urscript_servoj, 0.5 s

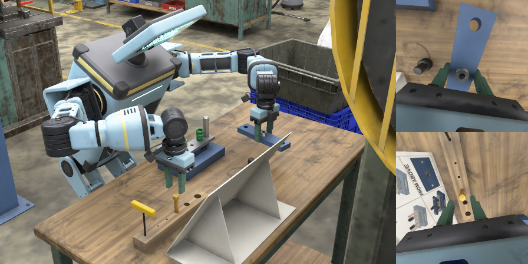R joints 136 52 -99 100 -79 93 -40, 519 -295 135, 0 -1 -100, -100 6 0, 38. L joints 123 40 -89 94 94 -93 -139, 546 212 91, 0 -1 -100, 22 97 -1, 54. Torso joints 379. Base. Camera 1266 -1248 940, -51 73 -46, 82 57 -1
servoj([2.3778, 0.9142, -1.7268, 1.7436, -1.3822, 1.6275, -0.6928]) # right
rq_move(168) # right
servoj([2.1463, 0.7006, -1.5503, 1.6445, 1.6321, -1.6282, -2.4221]) # left
rq_move(130) # left
set_torso([0.379])
set_base([0.000, 0.000, 0.0000])

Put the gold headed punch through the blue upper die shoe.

servoj([2.3458, 0.9203, -1.7559, 1.7626, -1.4079, 1.5784, -0.6860]) # right
rq_move(155) # right
servoj([2.2457, 0.6855, -1.5108, 1.7054, 1.7259, -1.7164, -2.0726]) # left
rq_move(153) # left
set_torso([0.382])
set_base([0.000, 0.000, 0.0001])
